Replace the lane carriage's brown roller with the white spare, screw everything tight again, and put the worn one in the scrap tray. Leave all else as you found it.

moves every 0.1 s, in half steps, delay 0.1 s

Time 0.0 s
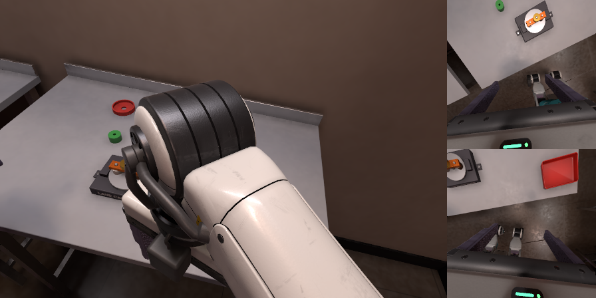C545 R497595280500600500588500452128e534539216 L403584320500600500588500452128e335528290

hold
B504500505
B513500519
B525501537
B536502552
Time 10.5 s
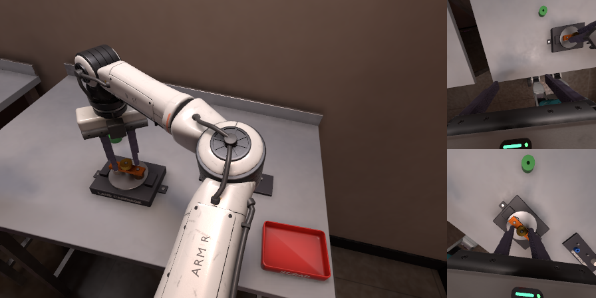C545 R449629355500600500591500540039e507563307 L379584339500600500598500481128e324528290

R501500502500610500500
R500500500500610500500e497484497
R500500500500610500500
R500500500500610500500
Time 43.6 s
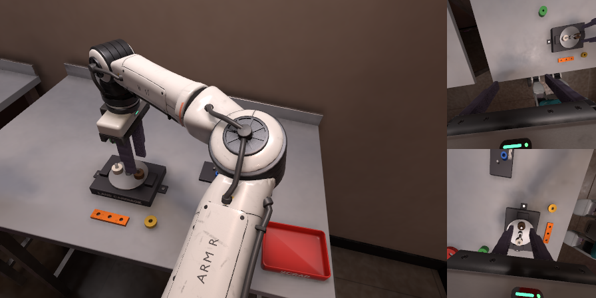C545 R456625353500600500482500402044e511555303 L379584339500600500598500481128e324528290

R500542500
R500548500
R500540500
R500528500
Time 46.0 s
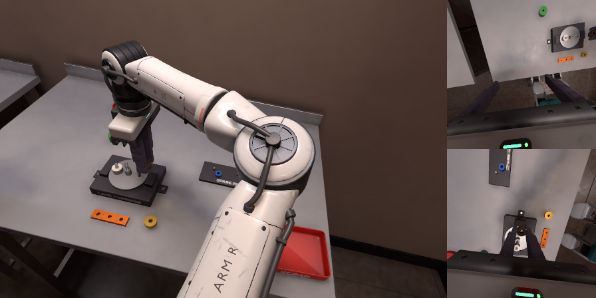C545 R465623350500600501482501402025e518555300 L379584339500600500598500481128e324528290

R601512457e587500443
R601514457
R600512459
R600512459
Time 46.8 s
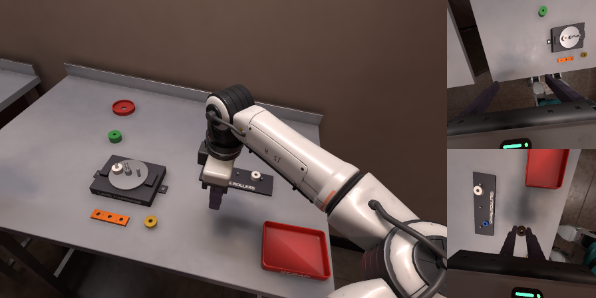C545 R509628331500600500482500402025e552560272 L379584339500600500598500481128e324528290

R600512459e540524423
R599512457e534528426
R600514459e528528426
R596514461e520526433
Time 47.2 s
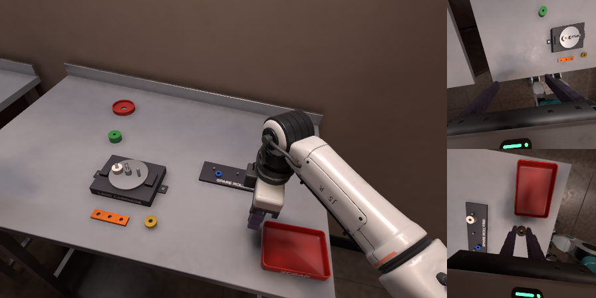C545 R531631322499600500482500402025e561565255 L379584339500600500598500481128e324528290

R578514468
R554516478
R530516488
R511512495
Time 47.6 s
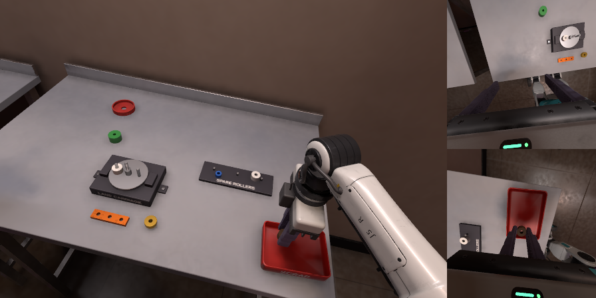C545 R546634316500600500482500402025e565570243 L379584339500600500598500481128e324528290

R502506499
R500502500
hold
hold
R500520500
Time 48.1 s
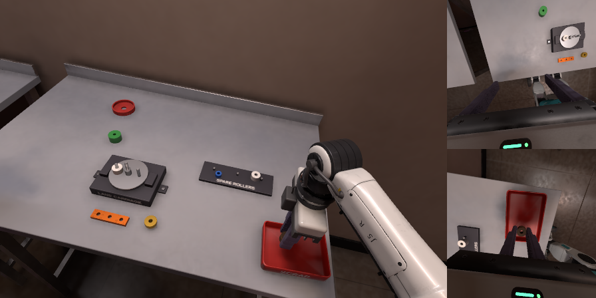C545 R547636315500600500482500402025e565571243 L379584339500600500598500481128e324528290

R500538500
R500542500501502502500
R500534500
R500522500
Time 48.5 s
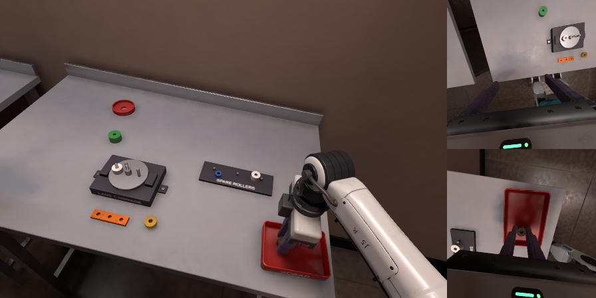C545 R547643315500600500481500402025e565573243 L379584339500600500598500481128e324528290

R498512501500498500519
R498506501
R500502500
hold
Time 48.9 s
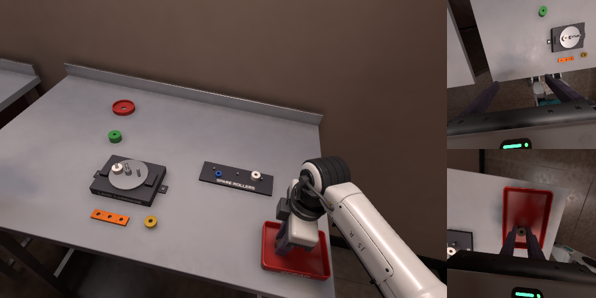C545 R547645315500600500482500402031e565574243 L379584339500600500598500481128e324528290

hold
hold
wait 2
R500478500
R499458503
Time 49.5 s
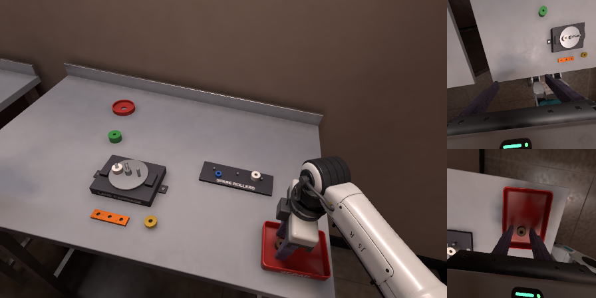C545 R547645315500600500482500402044e565574243 L379584339500600500598500481128e324528290

R497454514
R493460531
R485470558e486470555
R477484583e477470581
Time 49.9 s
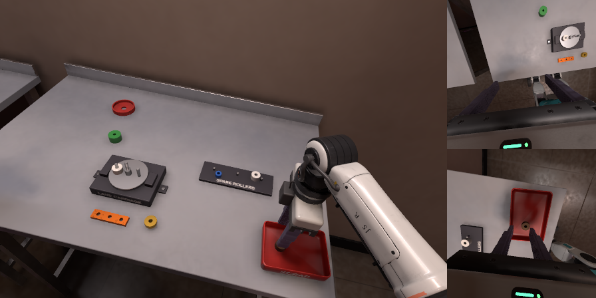C545 R546635320499600500482500402044e564571246 L379584339500600500598500481128e324528290

R476494594e468474591
R476500596
R476500596
R474502595
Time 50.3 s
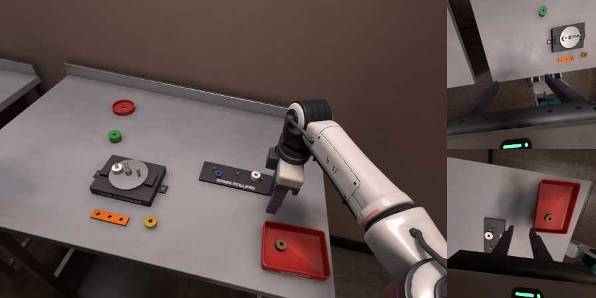C545 R541634341499600499482499402044e558565265 L379584339500600500598500481128e324528290

R475504592
R479506586
R484508567
R490512545
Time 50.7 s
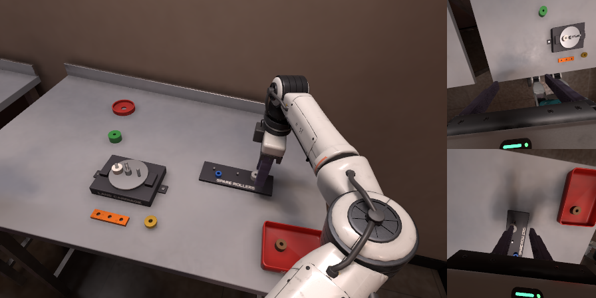C545 R535635360499600499482499402044e545566284 L379584339500600500598500481128e324528290

R496512523
R499510509
R501506502
hold
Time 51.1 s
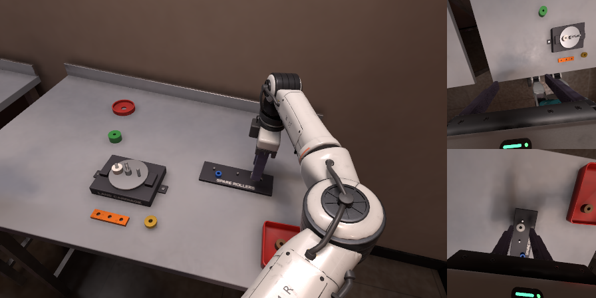C545 R534637364499600500482500402044e540568289 L379584339500600500598500481128e324528290

hold
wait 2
R503512501
R503524503
R503528503
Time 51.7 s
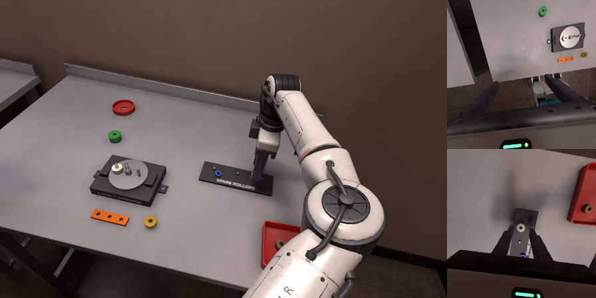C545 R534638364500600500482500402044e541568289 L379584339500600500598500481128e324528290

R501522502
R500516500
R500510500
hold
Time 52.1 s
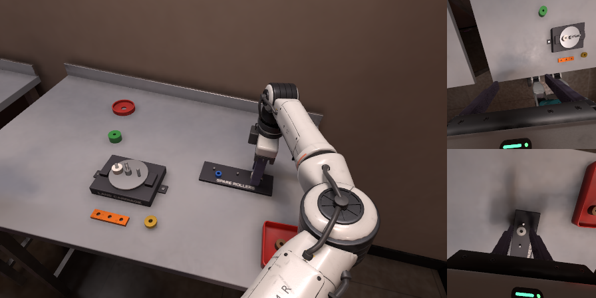C545 R535643365499600500482500402044e541570290 L379584339500600500598500481128e324528290

hold
R500500500502502499472
hold
hold
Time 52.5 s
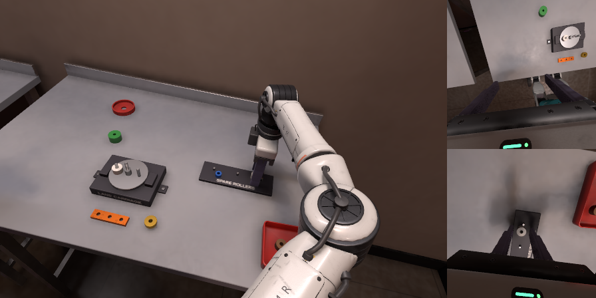C545 R535644365500600501481501402044e541571290 L379584339500600500598500481128e324528290

hold
hold
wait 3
R500482500
R497462499
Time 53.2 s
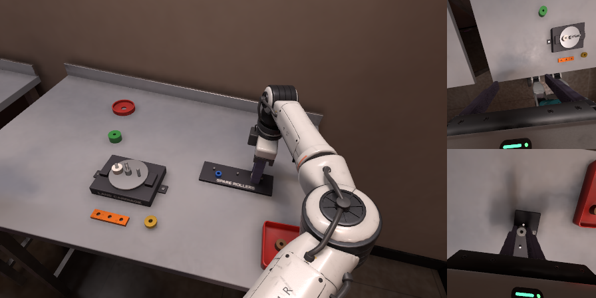C545 R535644365500600501481501402025e541571289 L379584339500600500598500481128e324528290

R491450499
R477450496
R445458492e492470501
R415470487e487468505
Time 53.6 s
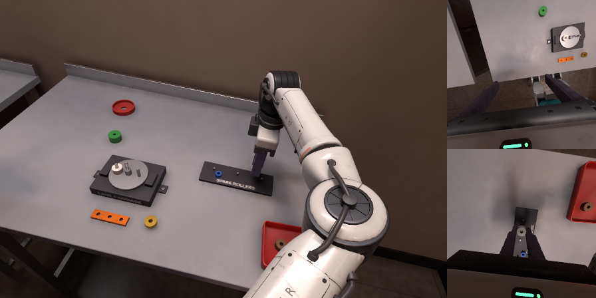C545 R533634364500600501481501402025e541566289 L379584339500600500598500481128e324528290

R399482485e483478511
R393490485498500501500
R393492485
R392490484
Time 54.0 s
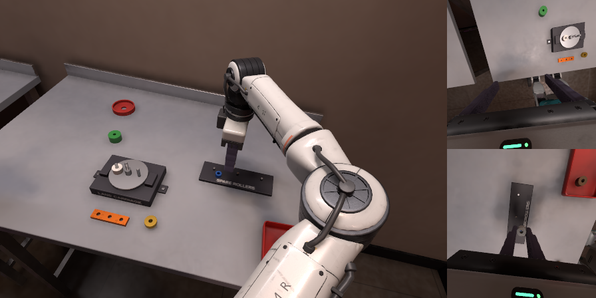C545 R515630362501600501481501402025e537561290 L379584339500600500598500481128e324528290

R392490484
R393492485
R393492485
R393492485e448484526
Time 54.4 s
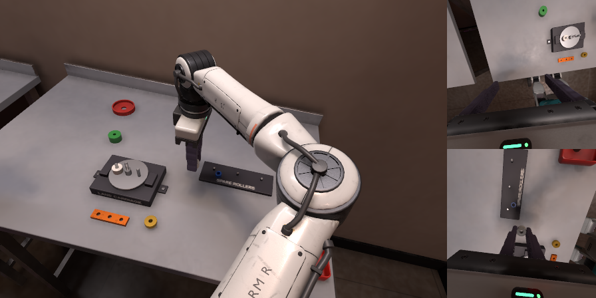C545 R488627358500600500481500402025e530559295 L379584339500600500598500481128e324528290

R393492485e441482526
R397494486
R417500488
R441506492
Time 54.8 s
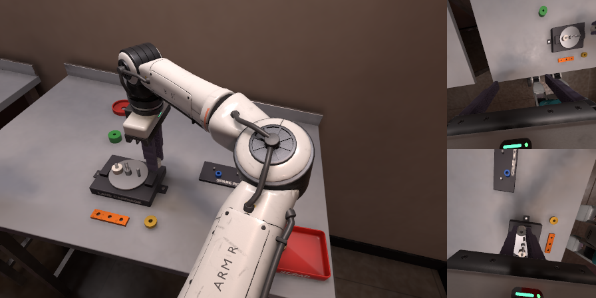C545 R465626355500600500481500402025e517555301 L379584339500600500598500481128e324528290

R468508496
R487510499
hold
R500504500
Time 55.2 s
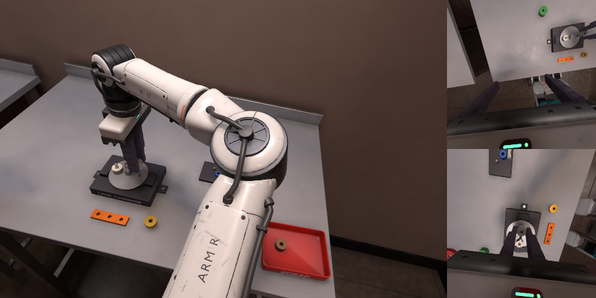C545 R456627354500600500481500402025e512556303 L379584339500600500598500481128e324528290

hold
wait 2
R500502500
R500506500500498500500
R500510500
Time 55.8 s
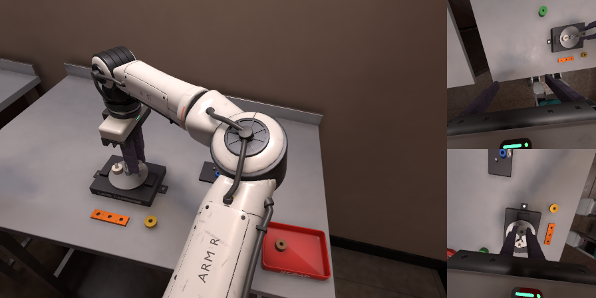C545 R456628354500600500481500402025e512556303 L379584339500600500598500481128e324528290

R502512499
R502512499
R502514499
R502512499
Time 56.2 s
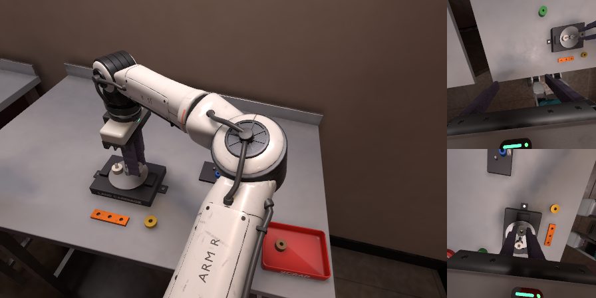C545 R456630354500600500482500402025e512557304 L379584339500600500598500481128e324528290

R500512500
R501512502
R501512502
R502512499
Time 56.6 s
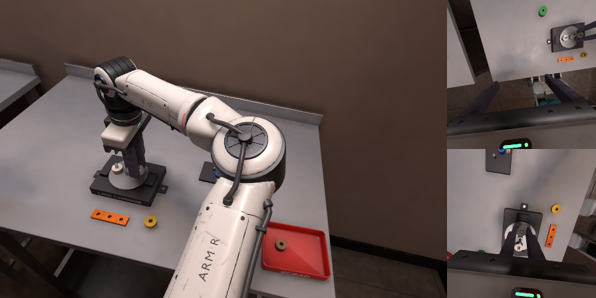C545 R456633354500600500482500402025e512559304 L379584339500600500598500481128e324528290

R502512499
R503512501
R501512502
hold
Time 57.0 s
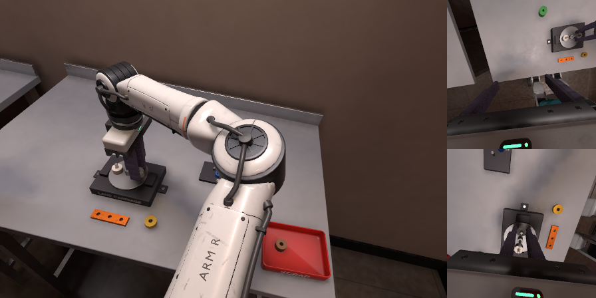C545 R456635353500600500482500402025e513560304 L379584339500600500598500481128e324528290

R502504499
hold
hold
R503502501499500498519
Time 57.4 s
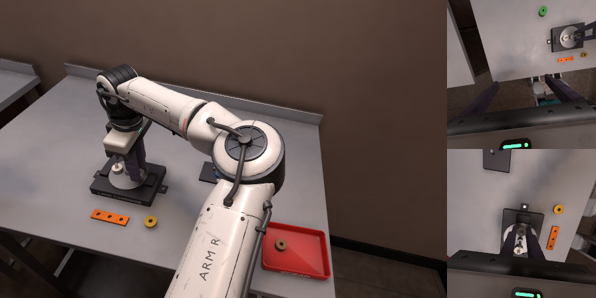C545 R456636353500600501482500402025e513560304 L379584339500600500598500481128e324528290

hold
hold
hold
hold
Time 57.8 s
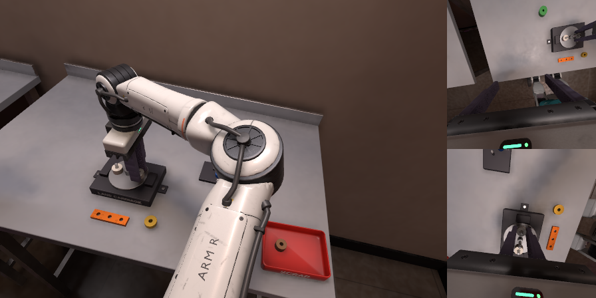C545 R456636354500600500482500402035e512560304 L379584339500600500598500481128e324528290

R497500499
R497486499
R497460499
R499436498
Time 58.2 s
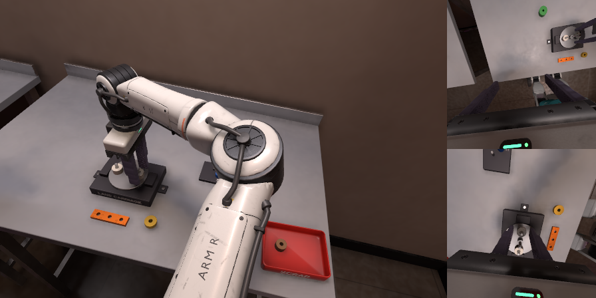C545 R456636354500600500482500402044e512560304 L379584339500600500598500481128e324528290

R498422496
R492438486
R485474467
R476514447e510490492
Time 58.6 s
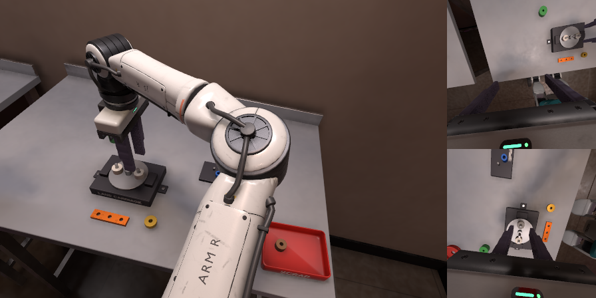C545 R455621352500600500482501402044e512553302 L379584339500600500598500481128e324528290

R468544433e510496494
R466562427
R465566426
R469562435
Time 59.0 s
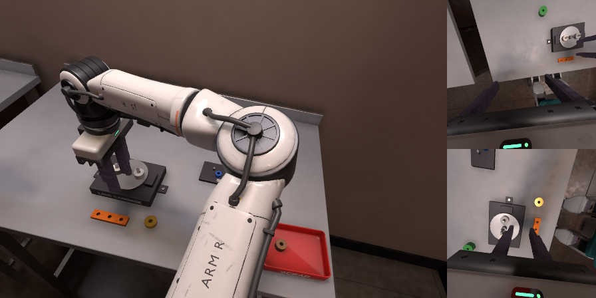C545 R449629339501600501482501402044e514553301 L379584339500600500598500481128e324528290

R477550453
R487536473
R495522487
R498512496
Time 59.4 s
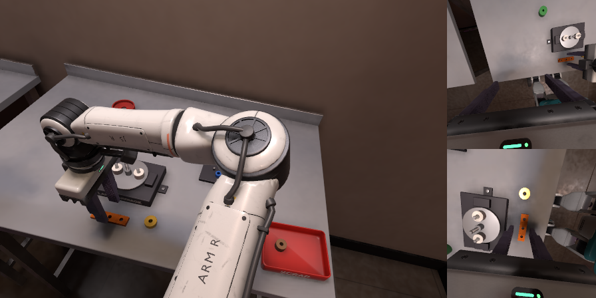C545 R444640328501600501481501402044e512555303 L379584339500600500598500481128e324528290

hold
hold
R500500500
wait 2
R500514500
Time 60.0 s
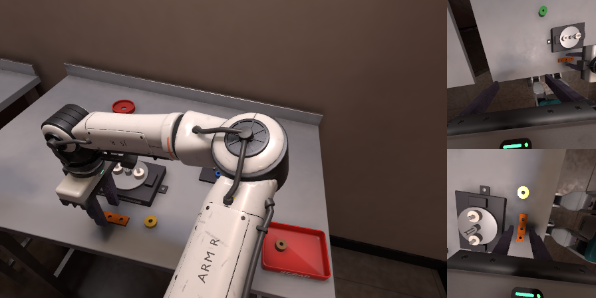C545 R444642327500600500482500402044e512556303 L379584339500600500598500481128e324528290

R500526500
R499524498
R500516500
R500508500501500502500
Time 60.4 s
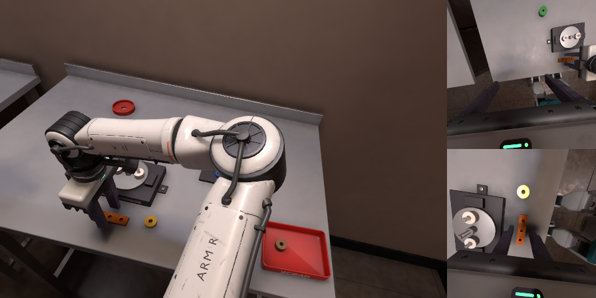C545 R444646327501600500482500402044e512558304 L379584339500600500598500481128e324528290

hold
R500500500
R500500500500500500468
hold
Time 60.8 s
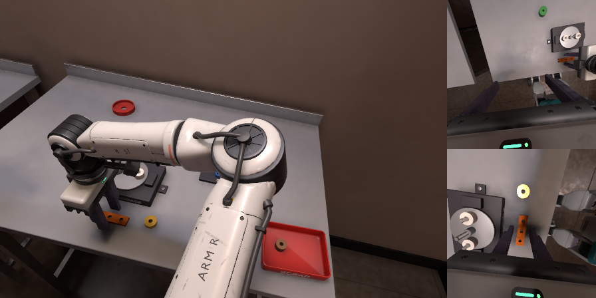C545 R444647327500600500482500402044e513559304 L379584339500600500598500481128e324528290

hold
hold
hold
hold
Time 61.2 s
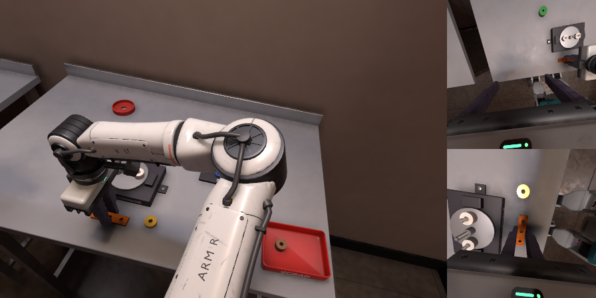C545 R444647327500600500482500402021e513559304 L379584339500600500598500481128e324528290

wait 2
R500478506
R502454516
R507438538
R512432556
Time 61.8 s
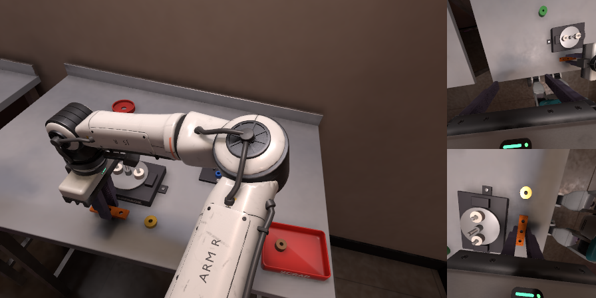C545 R444642329500600501482500402021e513557303 L379584339500600500598500481128e324528290

R513432568
R512438573
R514446572
R514456568
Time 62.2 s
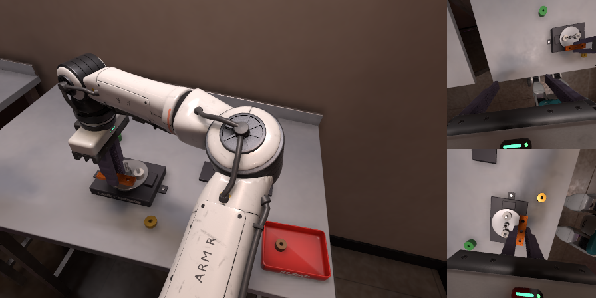C545 R447626345500600500482500402021e510554303 L379584339500600500598500481128e324528290

R510482552
R505508533
R502516514
R502512504
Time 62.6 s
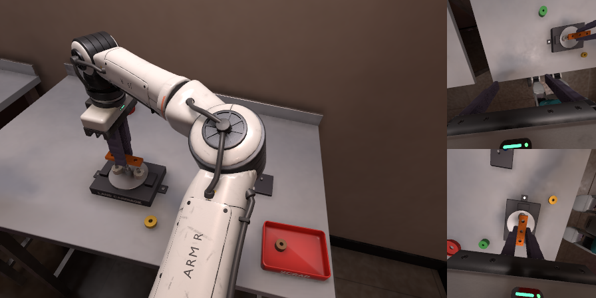C545 R449623355500600500482500402021e506555305 L379584339500600500598500481128e324528290

R502508499
hold
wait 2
R498502501
R498506501e496496500
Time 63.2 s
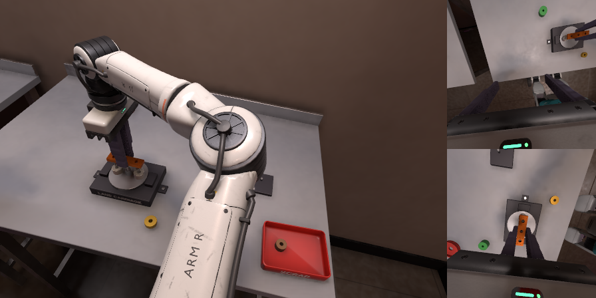C545 R449625355500600500482500402021e506556305 L379584339500600500598500481128e324528290

R500510500
R500510500500498500500
R500510500
R500510500
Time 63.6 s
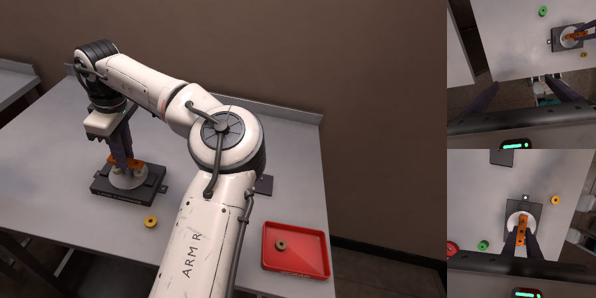C545 R449626355500600500482500402021e506556305 L379584339500600500598500481128e324528290

R500510500
R500510500
R500510500
R500510500
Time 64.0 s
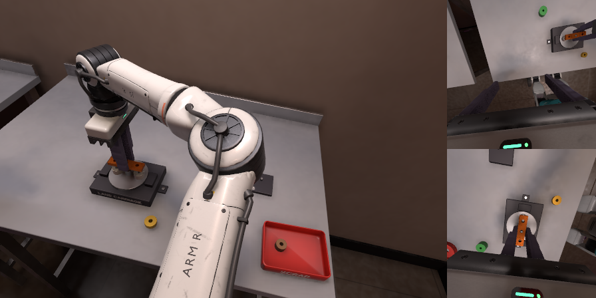C545 R449629355500600500483500402021e506557305 L379584339500600500598500481128e324528290

R500510500
R500510500
R500512500
R500510500
